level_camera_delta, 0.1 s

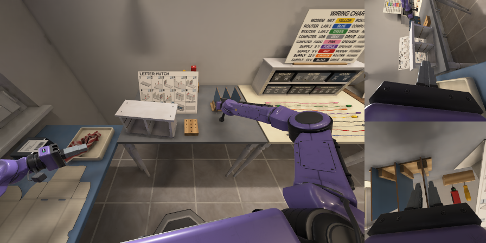R 264 566 676, 0 57 82, -100 -1 0, 19. L -437 479 273, 72 31 62, -24 95 -20, 0. Base. Head -10 48. Camera 658, 0 74 67, 100 0 0

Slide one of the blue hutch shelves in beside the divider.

R501500500500500500490 L500500500500500500501 B500500500
